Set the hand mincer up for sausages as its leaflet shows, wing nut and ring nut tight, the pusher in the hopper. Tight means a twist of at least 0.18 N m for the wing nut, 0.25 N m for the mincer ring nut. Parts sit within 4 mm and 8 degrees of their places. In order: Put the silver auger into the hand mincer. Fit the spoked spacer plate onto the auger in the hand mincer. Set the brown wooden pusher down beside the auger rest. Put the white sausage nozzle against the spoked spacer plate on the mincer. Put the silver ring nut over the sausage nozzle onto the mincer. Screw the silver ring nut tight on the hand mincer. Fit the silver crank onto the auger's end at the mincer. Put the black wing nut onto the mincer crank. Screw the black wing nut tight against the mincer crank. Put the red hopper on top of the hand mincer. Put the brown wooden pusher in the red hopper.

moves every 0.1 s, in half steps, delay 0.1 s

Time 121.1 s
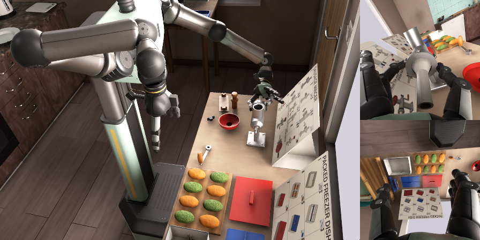C542 R472668432499600500525500597126t500425645i523574647m500574647r477574647e397595437 L567749544473500404421558522061t500543645i523404635m500464646r477405635e525699633

L496498501468500395500i500506505m500535489r500507504
L496498501468500395500r500507504
L498498501468498395500r500507504
L499498502467498393500r500507504
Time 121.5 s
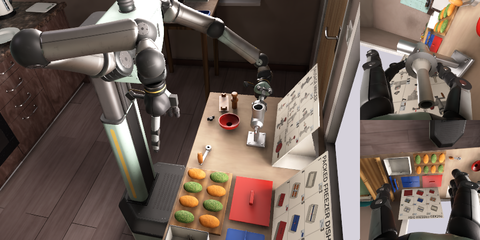C542 R471668432500600500525500597126t500425645i523574647m500574647r477574647e397595438 L567749544472500404489599503061t500543645i523411640m500464646r477413640e524698639

L499498502468500397500r500507504
L500498500468500395500
L500498500467500393500
L501498502468500395500
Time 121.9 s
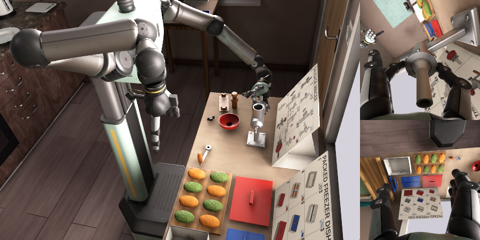C542 R471668432500600500525500597126t500425645i523574647m500574647r477574647e397595437 L566749544472500404564575482061t500543645i523413641m500464646r477420645e524696642

L501496502468500395500
L502496499466500395500
L502496499466502393500
L502494501468502395500
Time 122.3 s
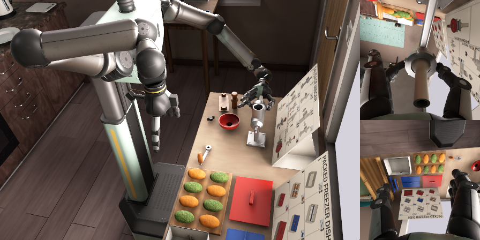C542 R472668432500600500525500597126t500425645i523574647m500574647r477574647e397595437 L566750544473500404596501473061t500542645i523413641m500464647r477421645e524695643

L502494499467500393500
L502494499468500395500
L500494500469502392500
L500494500470500394500
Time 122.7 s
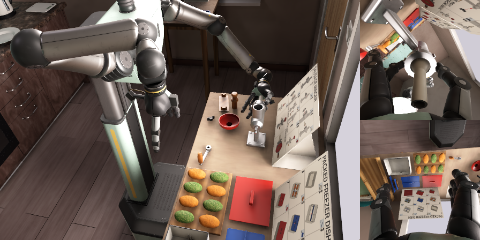C542 R472668432499600500525500597126t500425645i523574647m500574647r477574647e397595438 L566750544472500404565426481061t500541645i523413641m500463647r477421645e526695641

L500494500468500395500
L500494500468500397500t500481496i500499499
L500494500468500395500e499516465
L500494500468500395500
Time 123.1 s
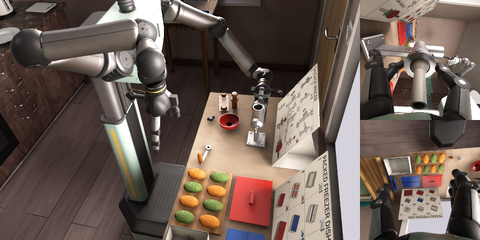C542 R472668432500600500525500597126t500425645i523574647m500574647r477574647e397595437 L567750544472500404481402505061t500540645i523415642m500462647r477421645e527696634

L500494500470500400500
L500494500479500427500
L501494502486500454500
L501492502487500468500
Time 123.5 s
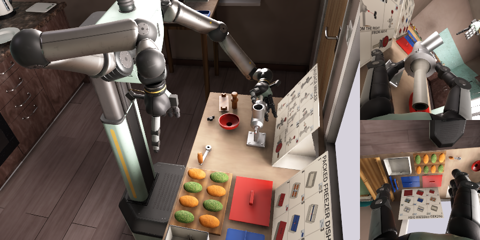C542 R472668432500600500525500597126t500425645i523574647m500574647r477574647e397595437 L567750543472501404433428518061t500541645i523416643m500463647r477421645e527698630

L500492500488500470500
L501492502490500472500
L499492502490500472500
L498492501490500470500
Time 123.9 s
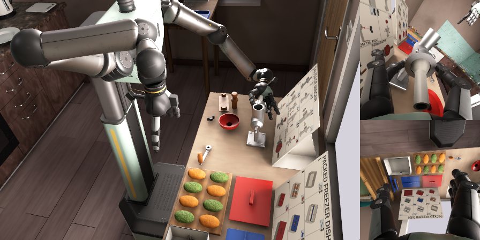C542 R472668432499600500525500597126t500425645i523574647m500574647r477574647e397595437 L567750543472501404418447523061t500541645i523416643m500463647r477421645e526700627

L499492502490500470500
L499492502488500472500e498504499
L499492502488500470500
L499492502490500470500
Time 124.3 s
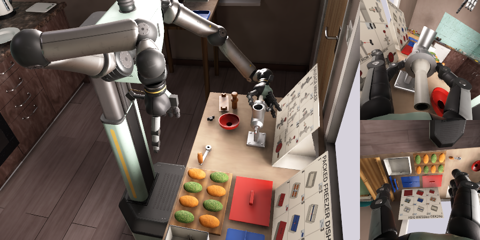C542 R472668432499600500525500597126t500425645i523574647m500574647r477574647e397595437 L567750543472501404409469526061t500542645i523416643m500463647r477421645e525701626

L499492502490500470500
L499492502490500472500
L499492502491500475500
L499492502494500485500
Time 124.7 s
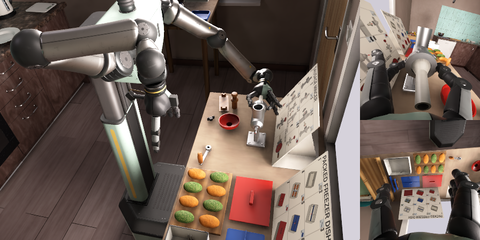C542 R472668432499600500525500597126t500425645i523574647m500574647r477574647e397595437 L567750543473500404404494527061t500543644i523416643m500464646r477421645e524704623

hold
Lt500477497
hold
L497496503500500500500
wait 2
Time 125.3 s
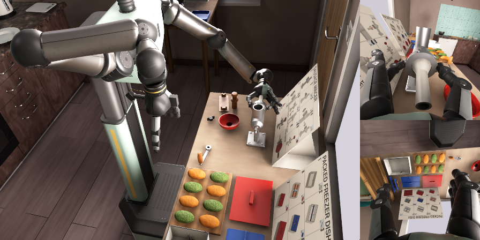C542 R472668432499600500525500597126t500425645i523574647m500574647r477574647e397595437 L567750543473500404404495527061t500543645i523416643m500465647r477421645e524704623

hold
L497496503500500500500
hold
hold
hold
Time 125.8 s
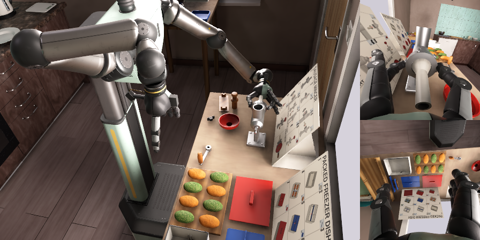C542 R472668432500600500525500597126t500425645i523574647m500574647r477574647e397595437 L567750543473501404404495527061t500543645i523416643m500465647r477421645e524704623

Lt500478496m500533489
L497494503499500498500t500489499i500498499m500517497
L497492503t500501500i500499500m500500501
Lm500499500
L498492501499500502500t500501500
L496494501505500517500i500501500m500500499
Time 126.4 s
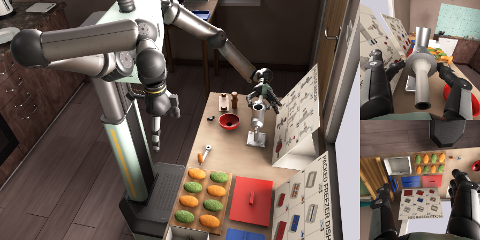C542 R472668432499600500525500597126t500425645i523574647m500574647r477574647e397595437 L567750543473501404404495527065t500545645i523416643m500462647r477421645e524703623

L496496501510502539500t500501500i500498499m500499500r500497499
L497500503518502561500t500505500i500496497m500494500r500493496
L497502503523500581500t500508500i500488492m500490500r500488493
L499500502530500598500t500509500i500489492m500489500r500488492
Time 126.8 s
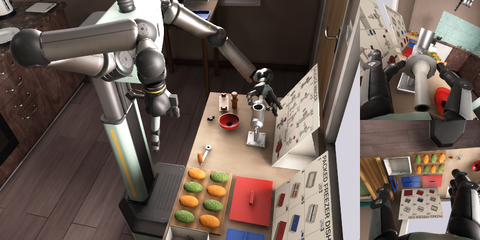C542 R471668432500600500525500597126t500425645i523574647m500574647r477574647e397595437 L567749543472500404412459525071t500548645i523413641m500458647r477416643e525700627

L497500503533500607500t500505500i500491493m500493500r500488491
L497500503534500611500t500502500r500489491
L497500503534500611500t500499500i500494495r500491493
L496500501533500607500i500493494r500495496
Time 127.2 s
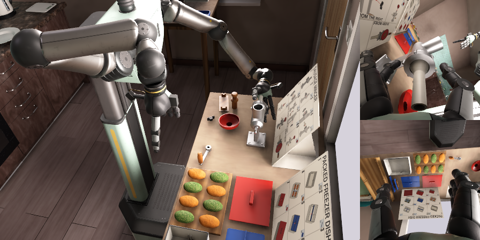C542 R472668432500600500525500597126t500425645i523574647m500574647r477574647e397595437 L567749543472500404462408511085t500553645i523404635m500450647r477404634e527697633

L497498503531500601500r500497498
L497498503523500579500
L496498501516500552500i500497497
L496500501511500534500
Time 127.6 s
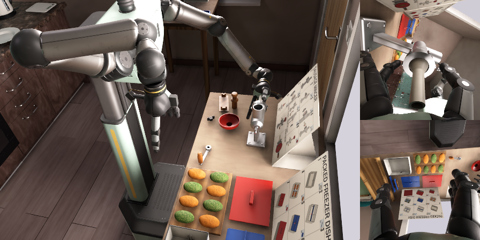C542 R472668432500600500525500597126t500425645i523574647m500574647r477574647e397595437 L567749543472500404534406490085t500552645i523400631m500450647r477397629e526695638

L499498502508500523500
L499498502504500514500
hold
hold
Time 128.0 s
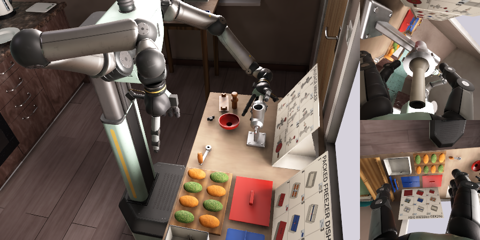C542 R472668432500600500525500597126t500425645i523574647m500574647r477574647e397595437 L567749544472500404552416485085t500552645i523400631m500450647r477397629e526695639

hold
Lt500496500i500498498m500503500
L498498501499500498500t500493500m500506500
Lt500490500m500509500
Lt500490500m500511500
Lm500505500
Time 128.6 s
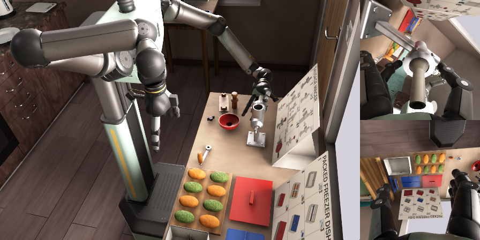C542 R472668432500600500525500597126t500425645i523574647m500574647r477574647e397595437 L567749543472500404552416485074t500547645i523400632m500455647r477397629e526695639

L499498502499500498500t500494500m500500499
L499498502496500486500t500498500m500506499
L499498502493500475500t500491499i500499499m500520497r500503502
L498498501492500469500t500482497i500503502m500532493r500506505
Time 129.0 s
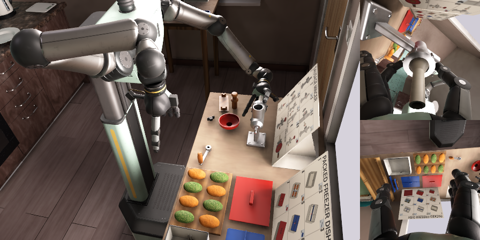C542 R472668432500600500525500597126t500425645i523574647m500574647r477574647e397595437 L567749543472500404548413486066t500541645i523400632m500458646r477397629e526695639

L498498501490500470500t500478495i500506504m500534491r500506505
L499496502491500475500t500476495i500506504m500535490r500506505
L499498502501500504500i500503502m500536490r500506505
Li500501500r500507505
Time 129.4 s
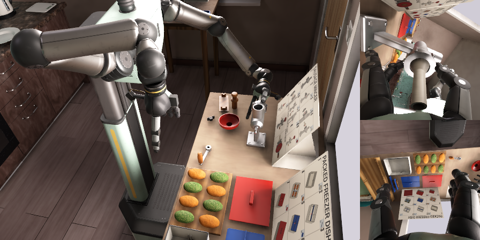C542 R472668432499600500525500597126t500425645i523574647m500574647r477574647e397595437 L567750543472500404531405491060t500540645i523410639m500461646r477404635e526695638

Lr500506504
hold
Li500497498r500504503
Lt500483497m500527494r500503502
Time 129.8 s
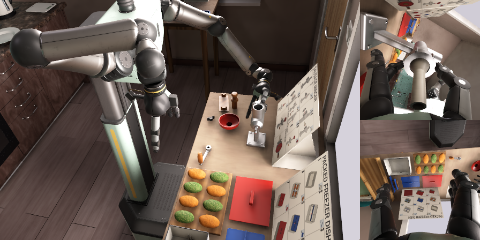C542 R471668432500600500525500597126t500425645i523574647m500574647r477574647e397595437 L567750543472500404535407489060t500539645i523415643m500462646r477411640e526695638

Lt500494499i500498499m500510499r500501500
Lt500501500i500499500m500499500r500498499
hold
hold
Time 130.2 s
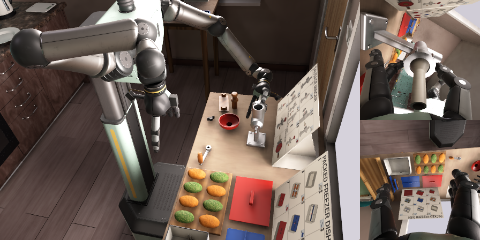C542 R471668432500600500525500597126t500425645i523574647m500574647r477574647e397595437 L567750543472500404535407489063t500541645i523415642m500460646r477413641e526695638

Lt500501500i500501501m500499500
L496498501t500503500i500499499m500498500r500499499
Lt500507500i500493495m500494500r500496497
Lt500511500i500493495m500490500r500491493
